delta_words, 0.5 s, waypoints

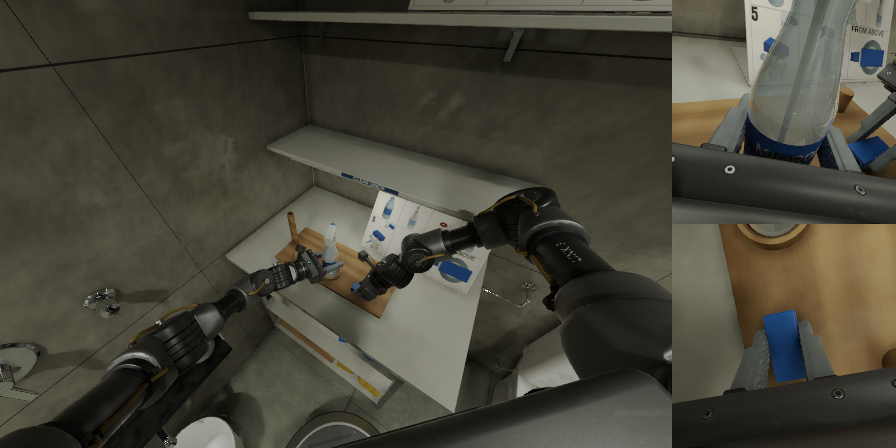R 80 697 402, -40 88 25, 54 0 84, 29. L -2 648 495, 85 17 49, 50 0 -87, 56. Base. Head -11 44. Camera 1589, 0 69 72, 100 0 0

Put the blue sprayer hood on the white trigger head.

R right 2 up 75 away 5 tipnear 2 cw 10 tipright 1 close 27 L up 1 tipaway 0 close 8 B500500500 E501500
